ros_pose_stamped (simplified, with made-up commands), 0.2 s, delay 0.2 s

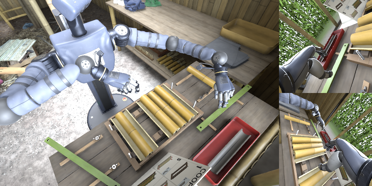R 432 59 1027, 17 19 -97, 63 73 26, 59, tips 15 10 124, 24 84 125, 6 84 125, -10 40 66, -21 39 60. L 674 453 890, 31 -8 -95, -77 56 -30, 61, tips 15 -9 124, 24 -84 126, 7 -85 126, -10 -41 66, -22 -39 60. Base. Camera 840 -104 1552, -55 29 -79, 54 84 -7
right_pose: {position: {x: 0.4318, y: 0.0590, z: 1.0266}, orientation: {x: 0.345, y: 0.930, z: 0.121, w: 0.045}}
right_gripper: {position: 0.0589}
right_thumb: {thumb_x: 0.0152, thumb_y: 0.0099, thumb_z: 0.1243}
right_index: {index_x: 0.0237, index_y: 0.0837, index_z: 0.1254}
right_middle: {middle_x: 0.0062, middle_y: 0.0838, middle_z: 0.1254}
right_ring: {ring_x: -0.0099, ring_y: 0.0402, ring_z: 0.0662}
right_little: {little_x: -0.0213, little_y: 0.0392, little_z: 0.0597}
left_pose: {position: {x: 0.6742, y: 0.4535, z: 0.8901}, orientation: {x: -0.455, y: 0.876, z: -0.107, w: 0.121}}
left_gripper: {position: 0.0609}
left_thumb: {thumb_x: 0.0152, thumb_y: -0.0086, thumb_z: 0.1244}
left_index: {index_x: 0.0238, index_y: -0.0844, index_z: 0.1256}
left_middle: {middle_x: 0.0065, middle_y: -0.0846, middle_z: 0.1256}
left_ring: {ring_x: -0.0102, ring_y: -0.0407, ring_z: 0.0657}
left_little: {little_x: -0.0216, little_y: -0.0393, little_z: 0.0595}
base: {forward: 0.0000, left: 0.0000, turn_left: 0.000}

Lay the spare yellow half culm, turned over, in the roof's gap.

right_pose: {position: {x: 0.4320, y: 0.0588, z: 1.0265}, orientation: {x: 0.345, y: 0.930, z: 0.121, w: 0.045}}
right_gripper: {position: 0.0593}
right_thumb: {thumb_x: 0.0152, thumb_y: 0.0096, thumb_z: 0.1243}
right_index: {index_x: 0.0236, index_y: 0.0833, index_z: 0.1254}
right_middle: {middle_x: 0.0062, middle_y: 0.0843, middle_z: 0.1255}
right_ring: {ring_x: -0.0099, ring_y: 0.0403, ring_z: 0.0657}
right_little: {little_x: -0.0207, little_y: 0.0393, little_z: 0.0597}
left_pose: {position: {x: 0.5715, y: 0.5181, z: 0.8885}, orientation: {x: -0.287, y: 0.953, z: -0.067, w: 0.070}}
left_gripper: {position: 0.0610}
left_thumb: {thumb_x: 0.0150, thumb_y: -0.0080, thumb_z: 0.1251}
left_index: {index_x: 0.0238, index_y: -0.0845, index_z: 0.1256}
left_middle: {middle_x: 0.0065, middle_y: -0.0847, middle_z: 0.1257}
left_ring: {ring_x: -0.0102, ring_y: -0.0407, ring_z: 0.0659}
left_little: {little_x: -0.0214, little_y: -0.0388, little_z: 0.0596}
base: {forward: -0.0001, left: 0.0000, turn_left: 0.000}
